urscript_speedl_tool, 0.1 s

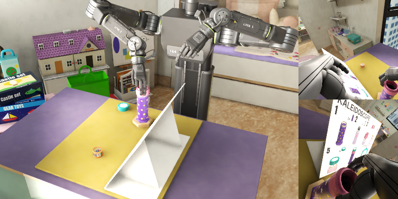R -29 682 1216, 0 100 2, 10 2 -99, 51, tips 12 8 104, 20 71 105, 4 71 105, -8 34 48, -18 33 44. L 132 481 1135, -41 87 29, 57 -1 82, 38, tips 12 -5 104, 13 -74 105, 5 -37 62, -9 -34 55, -19 -33 49. Base. Camera 868, 0 52 86, 100 0 0

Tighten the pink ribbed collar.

speedl(in_tool([0.000, -0.001, 0.004, 0.01, 0.00, 2.06]), a=5) # right
rq_move(141) # right
set_thumb([0.000, 0.000, 0.000]) # right
set_index([0.000, 0.000, 0.000]) # right
set_middle([0.000, 0.000, 0.000]) # right
set_ring([0.000, 0.000, 0.000]) # right
set_little([0.000, 0.000, 0.000]) # right
speedl(in_tool([0.000, 0.000, 0.000, 0.00, 0.00, 0.00]), a=5) # left
rq_move(136) # left
set_thumb([0.000, 0.000, 0.000]) # left
set_index([0.000, 0.000, 0.000]) # left
set_middle([0.000, 0.000, 0.000]) # left
set_ring([0.000, 0.000, 0.000]) # left
set_little([0.000, 0.000, 0.000]) # left
set_base([0.000, 0.000, 0.00])
